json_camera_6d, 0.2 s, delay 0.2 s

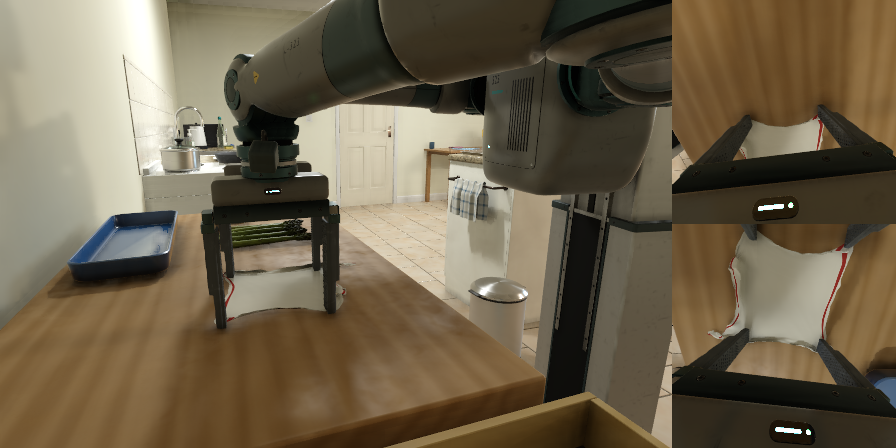R -101 68 650, 2 97 23, -98 6 -17, 127. L -73 105 497, 2 97 25, -97 8 -25, 123. Base. Camera 235, -2 -97 -24
{"right": {"position": [-0.101, 0.068, 0.650], "rotation": [0.180, 0.225, -0.958, -0.983, 0.060, -0.171], "gripper": 0.127}, "left": {"position": [-0.073, 0.105, 0.497], "rotation": [0.258, 0.233, -0.938, -0.966, 0.078, -0.246], "gripper": 0.123}, "base": [0.000, 0.000, 0.000]}

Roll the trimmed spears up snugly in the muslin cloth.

{"right": {"position": [-0.103, 0.071, 0.657], "rotation": [0.191, 0.225, -0.955, -0.981, 0.064, -0.182], "gripper": 0.127}, "left": {"position": [-0.068, 0.113, 0.487], "rotation": [0.266, 0.227, -0.937, -0.964, 0.092, -0.251], "gripper": 0.126}, "base": [0.000, 0.000, 0.000]}
